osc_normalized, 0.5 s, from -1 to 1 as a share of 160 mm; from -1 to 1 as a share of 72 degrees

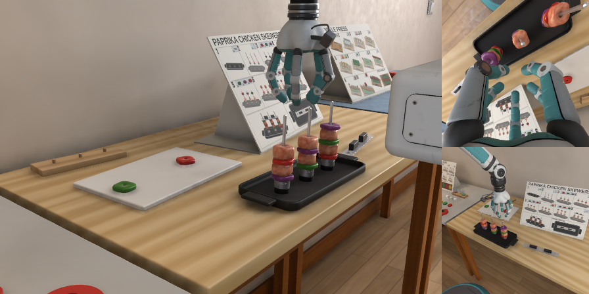R 490 -202 161, 0 0 -100, 100 6 0, 46, tips 0 -31 147, 29 -9 147, 18 25 147, -19 25 147, -30 -9 147. Base. Camera 17 628 334, 61 -74 -29, -77 -63 0

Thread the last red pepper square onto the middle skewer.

[0.570, 0.384, -0.273, 0.002, -0.003, -0.012, 0.41, 0.000, 0.000, 0.000, 0.000, 0.000, 0.000, 0.000, 0.000, 0.000, 0.000, 0.000, 0.000, 0.000, 0.000, 0.000, 0.000, 0.000, 0.000]
